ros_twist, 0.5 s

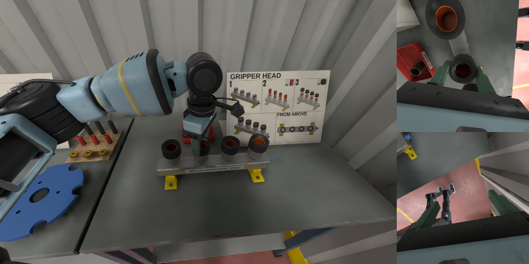R 331 -397 310, 0 0 -100, 0 -100 0, 110. L 495 37 144, 0 0 -100, -96 29 0, 56. Base. Head 7 41. Camera 203 10 454, 74 9 -66, 12 -99 0

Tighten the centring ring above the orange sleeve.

right_twist: {linear: {x: 0.000, y: 0.000, z: 0.000}, angular: {x: 0.00, y: 0.00, z: 0.00}}
right_gripper: {position: 0.110}
left_twist: {linear: {x: 0.001, y: 0.000, z: -0.002}, angular: {x: 0.00, y: 0.00, z: -1.36}}
left_gripper: {position: 0.049}
cmd_vel: {linear: {x: 0.000, y: 0.000}, angular: {z: 0.000}}
head: {pan: 0.00, tilt: 0.00}
